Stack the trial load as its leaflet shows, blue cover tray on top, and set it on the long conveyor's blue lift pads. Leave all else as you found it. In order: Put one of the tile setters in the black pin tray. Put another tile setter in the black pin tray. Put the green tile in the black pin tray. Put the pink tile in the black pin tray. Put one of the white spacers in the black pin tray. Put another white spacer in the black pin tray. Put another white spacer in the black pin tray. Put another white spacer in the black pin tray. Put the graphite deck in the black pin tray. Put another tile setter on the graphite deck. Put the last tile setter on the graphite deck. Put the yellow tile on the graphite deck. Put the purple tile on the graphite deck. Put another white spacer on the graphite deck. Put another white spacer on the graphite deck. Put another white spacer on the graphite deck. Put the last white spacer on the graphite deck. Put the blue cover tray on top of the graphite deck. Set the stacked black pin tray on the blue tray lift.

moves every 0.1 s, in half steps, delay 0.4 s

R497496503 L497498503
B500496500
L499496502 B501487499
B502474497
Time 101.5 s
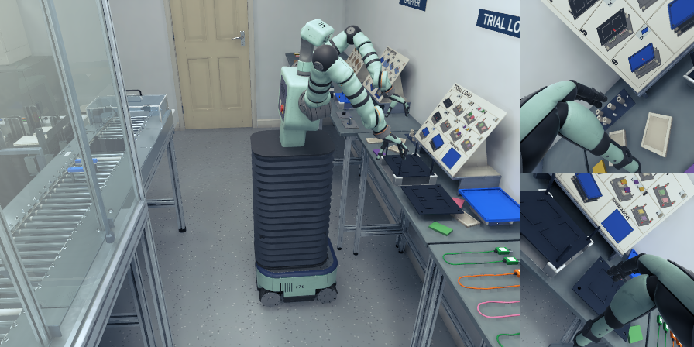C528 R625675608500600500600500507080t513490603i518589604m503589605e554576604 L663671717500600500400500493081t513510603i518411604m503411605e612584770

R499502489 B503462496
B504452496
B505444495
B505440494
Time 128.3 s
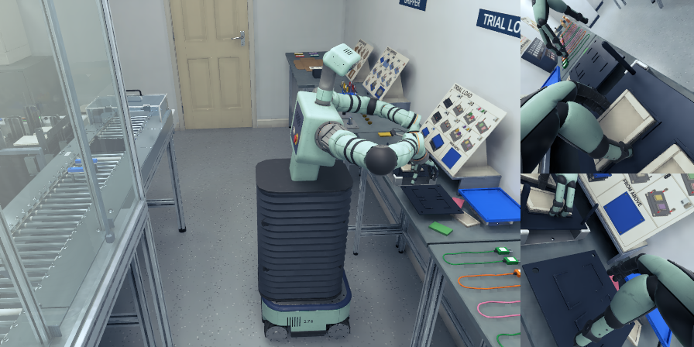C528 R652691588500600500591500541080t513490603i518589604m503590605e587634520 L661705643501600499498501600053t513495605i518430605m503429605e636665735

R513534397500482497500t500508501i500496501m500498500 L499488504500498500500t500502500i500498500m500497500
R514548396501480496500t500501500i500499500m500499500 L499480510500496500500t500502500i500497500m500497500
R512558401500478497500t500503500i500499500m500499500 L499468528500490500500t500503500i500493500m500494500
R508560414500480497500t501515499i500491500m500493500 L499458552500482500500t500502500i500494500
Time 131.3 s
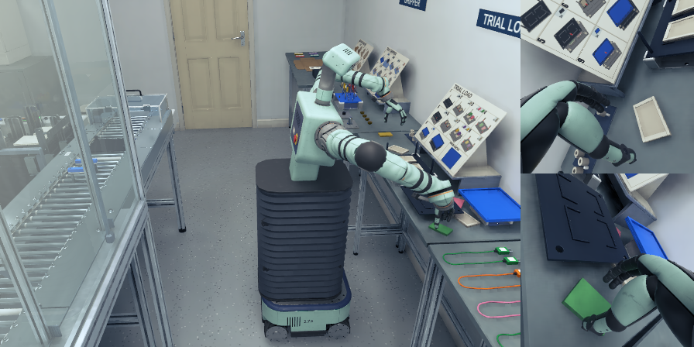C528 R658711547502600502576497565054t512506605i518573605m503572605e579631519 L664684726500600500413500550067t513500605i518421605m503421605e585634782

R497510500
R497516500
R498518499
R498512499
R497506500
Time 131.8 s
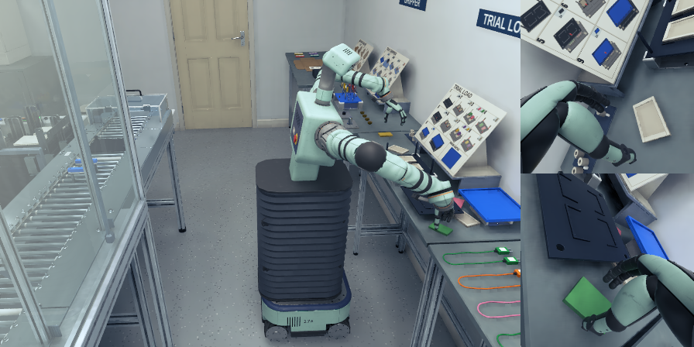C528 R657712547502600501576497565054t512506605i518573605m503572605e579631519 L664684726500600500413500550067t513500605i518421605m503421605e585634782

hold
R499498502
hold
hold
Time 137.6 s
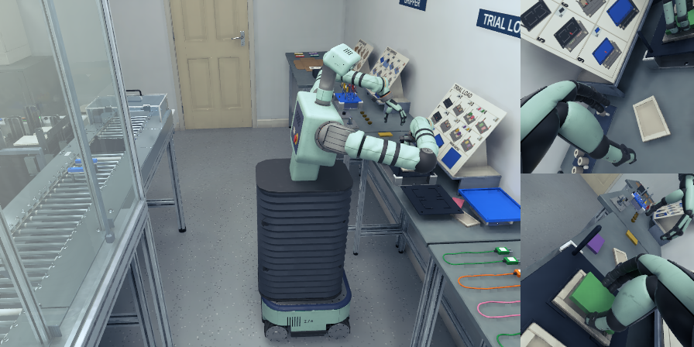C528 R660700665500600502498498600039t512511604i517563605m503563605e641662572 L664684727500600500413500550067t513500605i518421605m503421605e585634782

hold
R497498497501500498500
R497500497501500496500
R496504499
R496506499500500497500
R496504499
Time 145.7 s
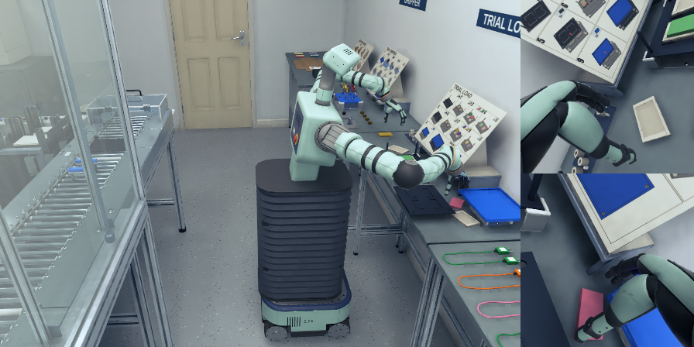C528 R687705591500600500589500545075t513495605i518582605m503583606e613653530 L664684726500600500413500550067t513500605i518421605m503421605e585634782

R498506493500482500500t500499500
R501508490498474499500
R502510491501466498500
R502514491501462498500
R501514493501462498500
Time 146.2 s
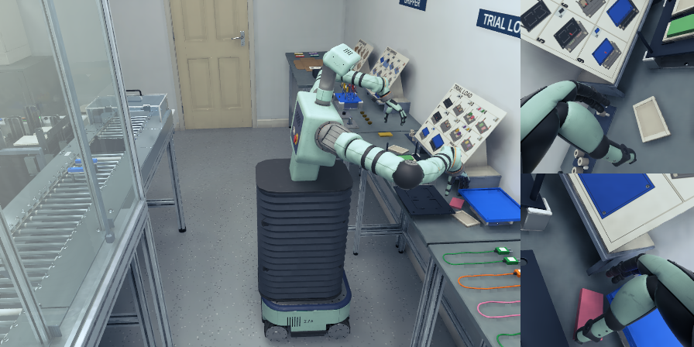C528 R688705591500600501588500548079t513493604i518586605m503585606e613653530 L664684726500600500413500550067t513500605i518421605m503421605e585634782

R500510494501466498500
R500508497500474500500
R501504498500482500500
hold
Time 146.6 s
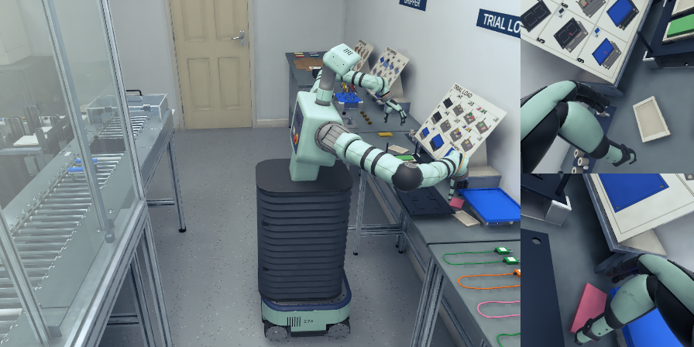C528 R688709589501600501573499568080t513493604i518586605m503586606e612656530 L664684726500600500413500550067t513500605i518421605m503421605e585634782

R497498500
hold
hold
R498504499
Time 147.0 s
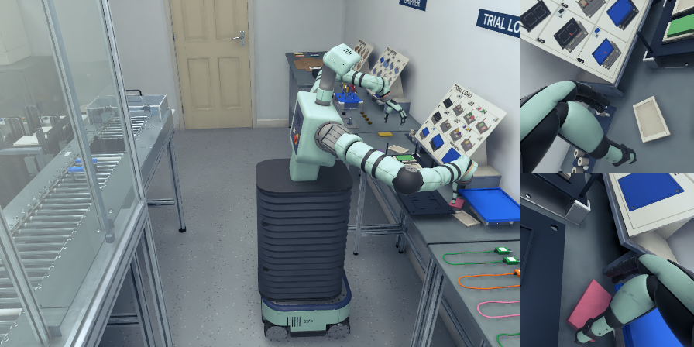C528 R689711589501600502558498582080t513493604i518586605m503586606e614659532 L664684726500600500413500550067t513500605i518421605m503421605e585634782

R498510499498500499500
R497516500
R496518499
R496512499
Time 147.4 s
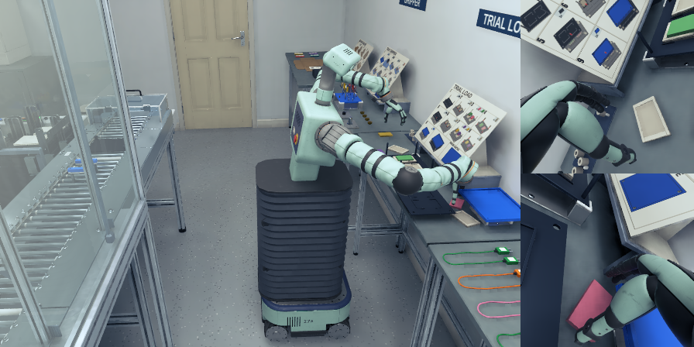C528 R689711589501600502557498582080t513493604i518586605m503586606e614659532 L664684726500600500413500550067t513500605i518421605m503421605e585634782

R497506500
hold
hold
hold
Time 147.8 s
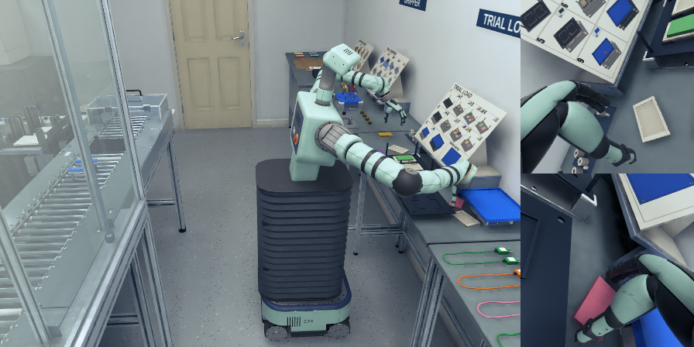C528 R689715588501600501557499582080t513493604i518586605m503586606e614661532 L664684726500600500413500550067t513500605i518421605m503421605e585634782

Rt500506500i500496500m500496500
hold
Ri500496500
Rt500504500i500496500m500496500
Rt500505500i500496500m500496500
Rt500506500i500496500m500496500
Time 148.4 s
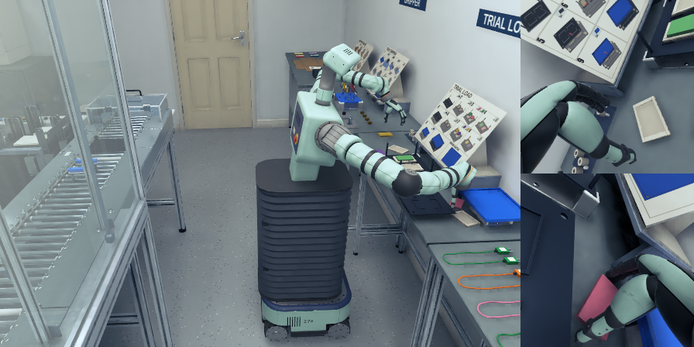C528 R689716588501600501557499582078t513494604i518585606m503585606e614662532 L664684726500600500413500550067t513500605i518421605m503421605e585634782

Rt500501500i500501500m500501500
Rt500507501i500496501m500499500
Rt500514501i500492501m500496500
Rt500519500i500488501m500494500
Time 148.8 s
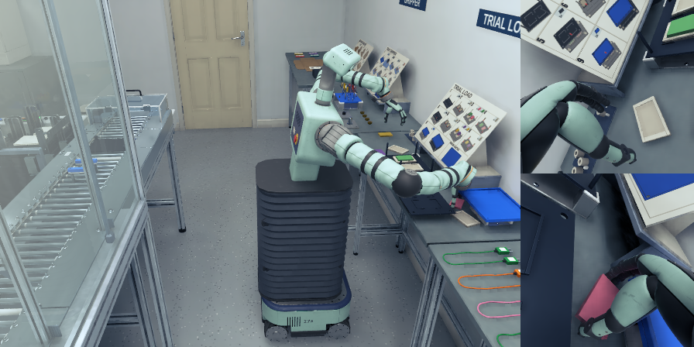C528 R689716588501600501557499582067t513500604i518579605m503580606e614662532 L664684726500600500413500550067t513500605i518421605m503421605e585634782

R498496499500498500500m500494500
R497494500
R494492500500490500500m500494500
R490490499500478500500t501516500
R484492500500466500500
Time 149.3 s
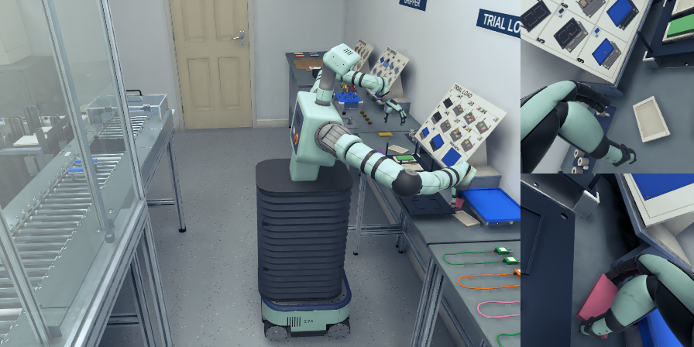C528 R688716588501600501557499582065t513501605i518579606m503580606e614662532 L664684726500600500413500550067t513500605i518421605m503421605e585634782

R482494500500454500500
R479496500500448500500e517506514
R477496499500448500500
R482490500500456500500
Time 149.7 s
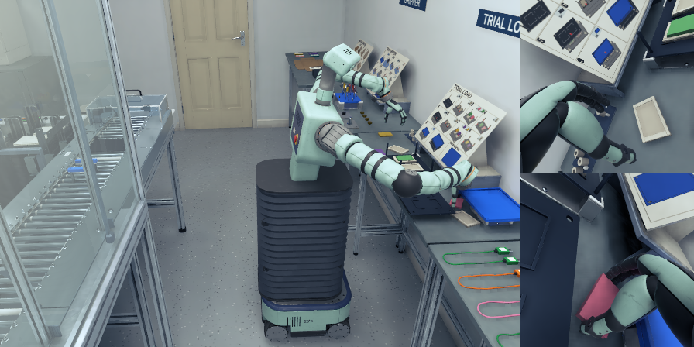C528 R688715588501600501550499587065t513502605i518579606m503580606e614662532 L664684726500600500413500550067t513500605i518421605m503421605e585634782

R486480501500466500500
R490466499499480502500
R494450500499492502500
R492442506500504500500
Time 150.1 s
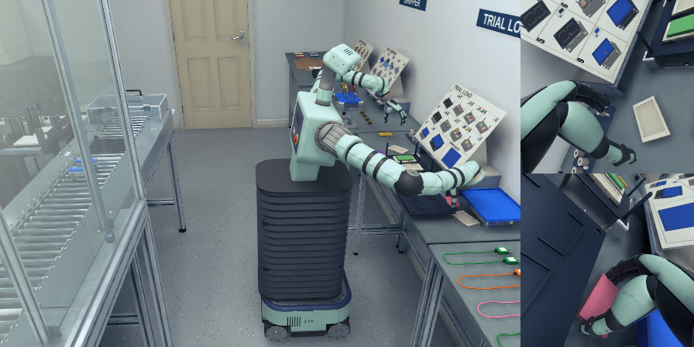C528 R683715588501600501514499599065t513502605i518579606m503580606e616663534 L664684726500600500413500550067t513500605i518421605m503421605e585634782

R486440517500516500500
R475444532500528500500
R466452548500542500500
R459458560502550501500
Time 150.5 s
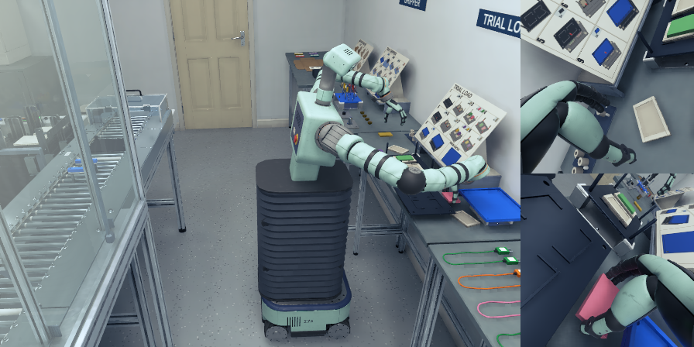C528 R682708588500600501497499600065t513502605i518579606m503580606e618661536 L664684726500600500413500550067t513500605i518421605m503421605e585634782

R455462564503554500500
R454462566503556500500
R454464566502556501500
R459472565500556500500
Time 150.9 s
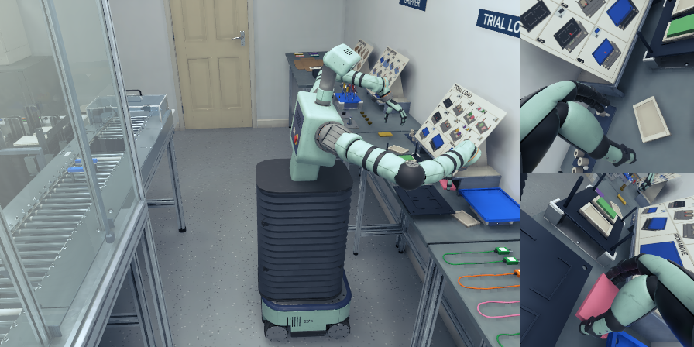C528 R677697595501600500518500598065t513502605i518579606m503580606e614654531 L664684726500600500413500550067t513500605i518421605m503421605e585634782

R467484569502556501500
R477500573502558501500
R487516576500558500500
R491524577501558498500
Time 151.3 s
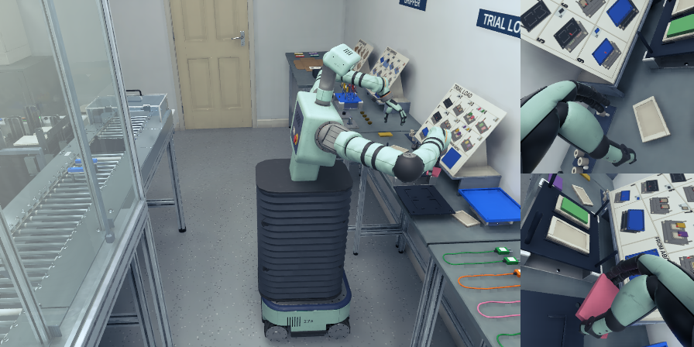C528 R667689609501600500557499582065t513502605i518579606m503580606e612645530 L664684726500600500413500550067t513500605i518421605m503421605e585634782

R493528578501556498500
R494530574501552498500
R495532564500548500500
R493528547500536500500
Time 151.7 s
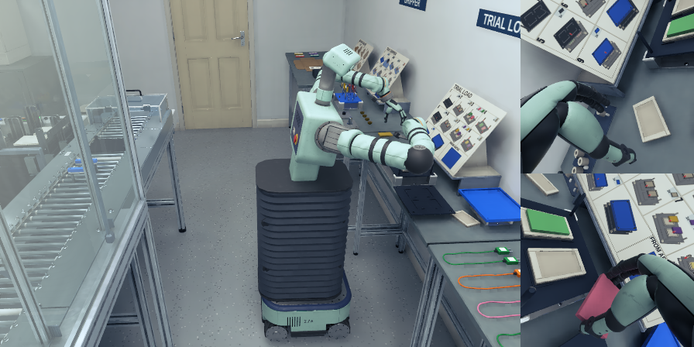C528 R662690625501600499586500550065t513502605i518579606m503580606e625644541 L664684726500600500413500550067t513500605i518421605m503421605e585634782

R495522527500522500500
R498514509500510500500
R497504500500504500500
R497498497
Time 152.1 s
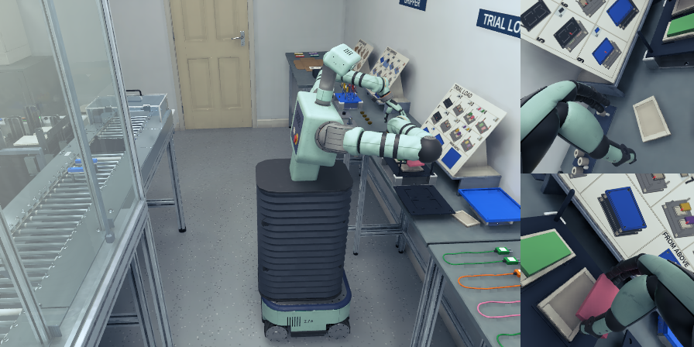C528 R662697642501600500599499513065t513502605i518579606m503580606e640646564 L664684727500600500413500550067t513500605i518421605m503421605e585634782

hold
hold
hold
R497500497498498499500
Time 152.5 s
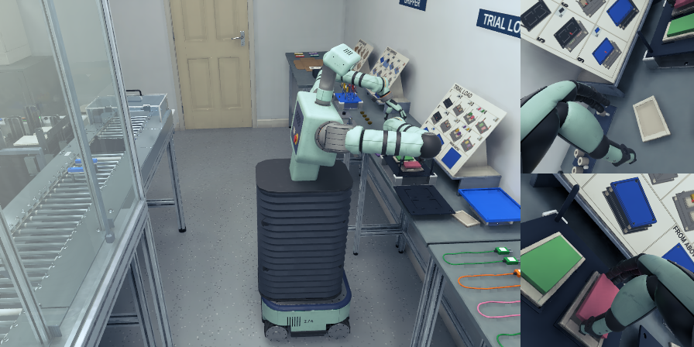C528 R661701646502600499600498502065t513502605i518579606m503580606e642647571 L664684726500600500413500550067t513500605i518421605m503421605e585634782

R496504499
R496504499497500500500
R497502497
R498500499
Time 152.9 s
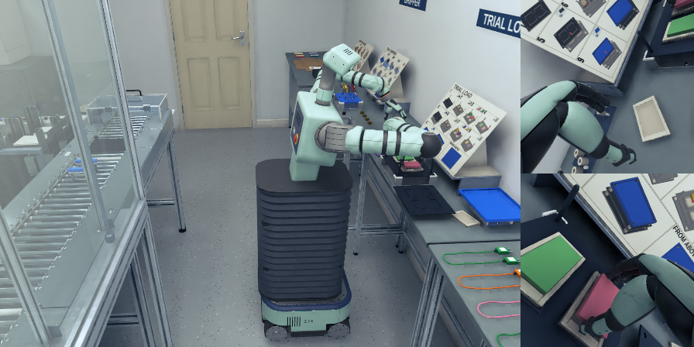C528 R661701646502600499600498502065t513502605i518579606m503580606e642646571 L664684727500600500413500550067t513500605i518421605m503421605e585634782

hold
hold
hold
hold
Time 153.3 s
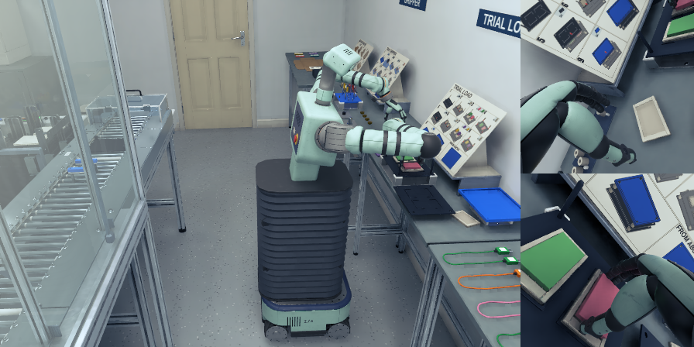C528 R661702646502600498600498503065t513502605i518579606m503580606e643647572 L664684727500600500413500550067t513500605i518421605m503421605e585634782

R497498497t501516500i499488501m501494500
R498498496
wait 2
Rt500513500i499492500m500496499 L514506496500508500500t500497500i500503500m500503500
Rt500504500i500497500m500498500 L535516496500516500500t500492500i500509500m500508500
Rt500499500i500501500m500501500 L564530497500528500500t500488500i500513500m500512500
Rt500499500i500501500m500501500 L585544497500540500500t500488500i500512500m500512500
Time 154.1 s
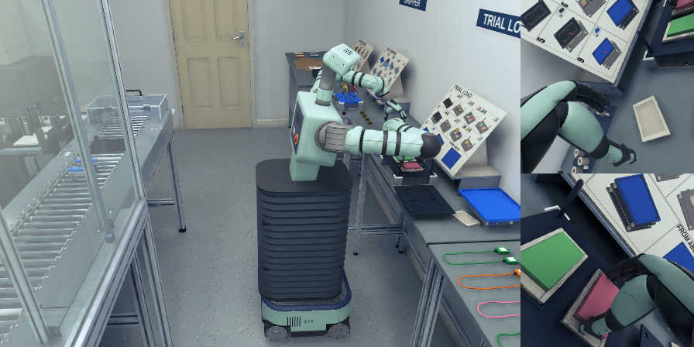C528 R661702645502600498600499503065t514502605i518579606m504580606e643647572 L664684727500600500413500550067t513500605i518421605m503421605e585634782

R498490496t500498500i500502500m500502500 L599552496501546498500t500489500i500512500m500512500
R499478492500498500500t500498500i500502500m500503500 L607554495501548498500t500491500i500505500m500505500
R500460476500492500500t500497500i500503500m500504500 L603552494501548498500t500497500i500505500m500505500
R501448456500488500500t500496500m500502500 L593548493503544497500t500497500
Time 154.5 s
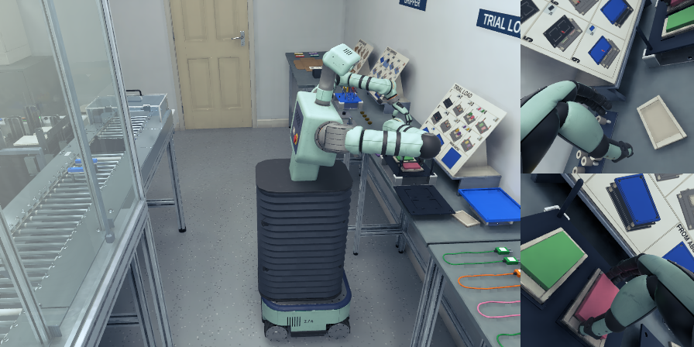C528 R661702645502600498600498503068t514500604i518580605m504580605e643647572 L675690726499600500423499564049t513492605i518431605m503430605e593640780

R502440430502484501500m500501500 L569534494501532496500
R505438412502478501500t499498500 L541520493503520497500t500493499i500506499m500503499
R506438405502476501500t499499500 L518506494503510497500t500498500i500501500m500501500
R507442403502476501500 Li500499500
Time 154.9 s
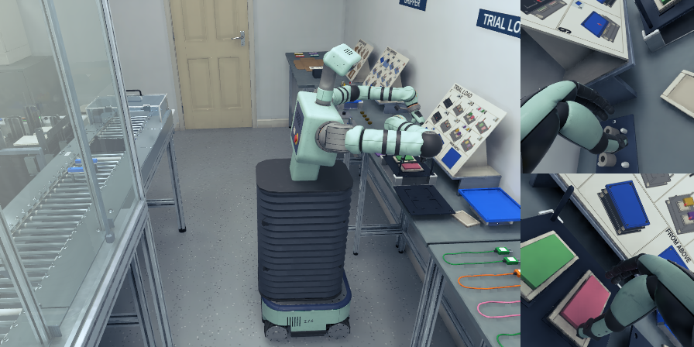C528 R662696642502600498600498507074t514497604i518583605m504584605e642644568 L698702726498600499451500587032t513483605i518439605m503438605e615657767

R510454403500474500500i500501500 Lt500502500
R511472399499474502500
R512494394500476503500
R512510391502476501500
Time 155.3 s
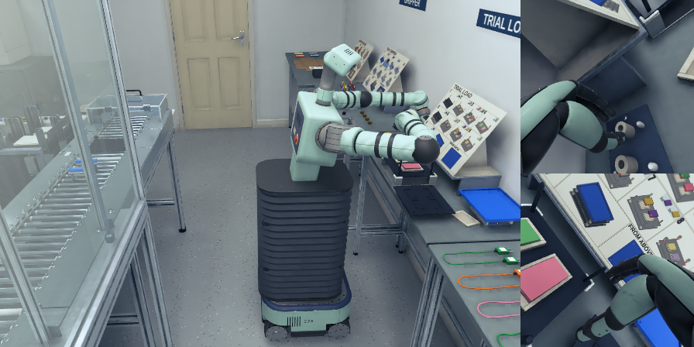C528 R663683623501600499597499523077t513494604i518584605m504584605e629639547 L706707725499600500463500593025t513479604i518443605m503441605e628661753

R511518396500476500500
R509518407500478500500
R505512433499484502500
R503506457497490500500
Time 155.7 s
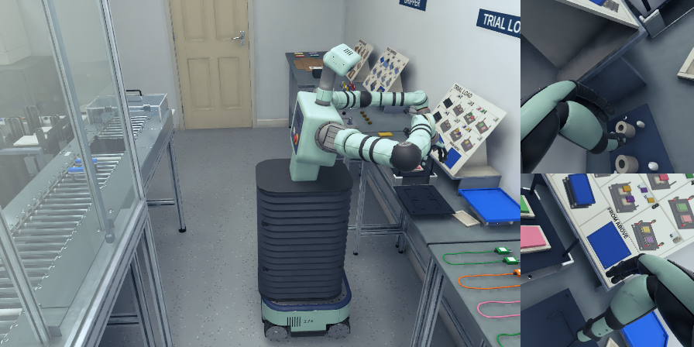C528 R666680600500600500591500541078t513494604i518585605m504584605e608636528 L706707725500600500463500593028t513481604i518440605m503441605e628661753

R500502482
R498498496
R497496500500500500500
hold
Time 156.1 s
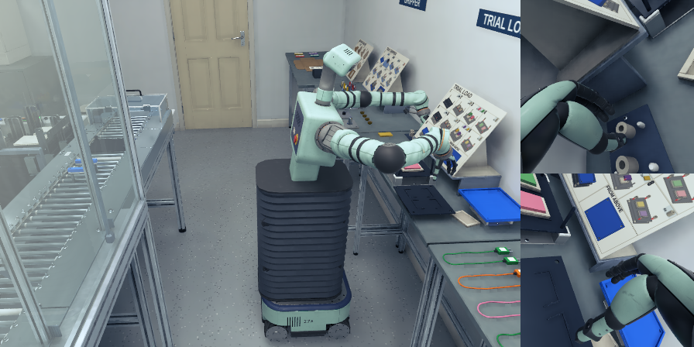C528 R668683582500600500584500554078t513494604i518585605m504584605e593634522 L706707725500600500463500593028t513481604i518440605m503441605e628661753

hold
L497498500
hold
R499498504
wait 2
R497496500
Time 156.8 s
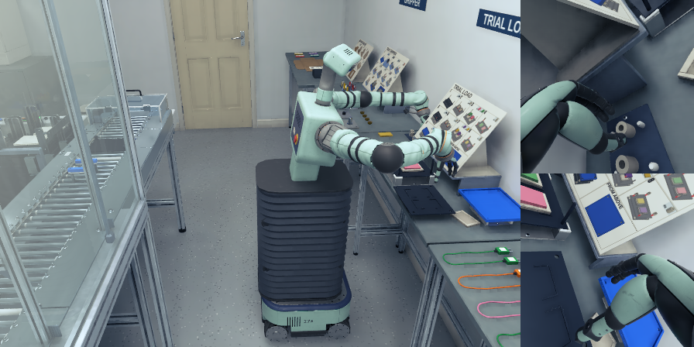C528 R668684581500600500584500555078t513494604i518585605m504584605e592633521 L706707725500600500463500593028t513481604i518440605m503441605e628661753

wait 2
L496504502
L496512502
L497518500
L497520500
L496516499
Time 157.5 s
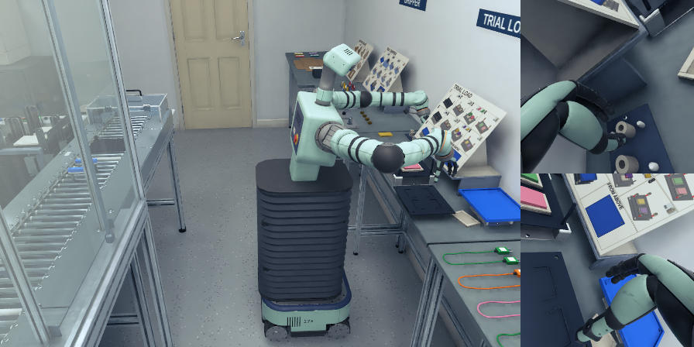C528 R668684581500600500584500555078t513494604i518585605m504584605e592633522 L706707725500600500463500593028t513481604i518440605m503441605e628661753

L496508499
L497502500
hold
hold
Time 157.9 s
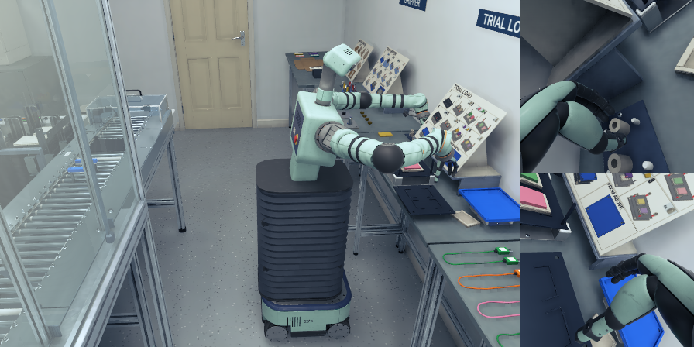C528 R668684581500600500584500555078t513494604i518585605m504584605e592633522 L706711725500600500463500593028t513481604i518440605m503441605e628663752

Lt500497500i500502500m500503500
Lt500495500i500505500m500505500
Lm500505500
Lt500496500i500505500m500506500
Lt500496500i500505500m500506500
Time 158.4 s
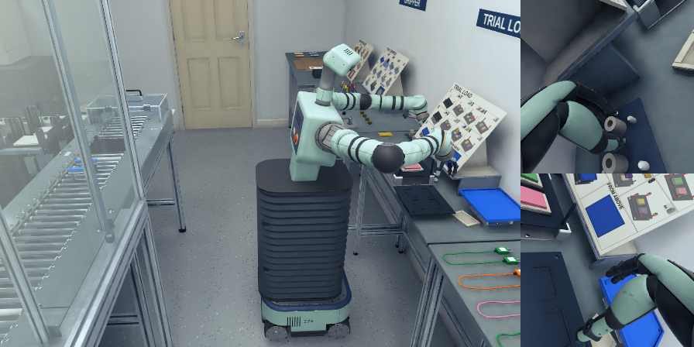C528 R668684581500600500584500555078t513494604i518585605m504584605e592633522 L706713725500600500463500593028t513481604i518440605m503441605e628664752

Li500505500m500506500
Lt500496500i500505500m500506500
Lt500499500i500501500m500501500
Lt500494498i500503498m500502498
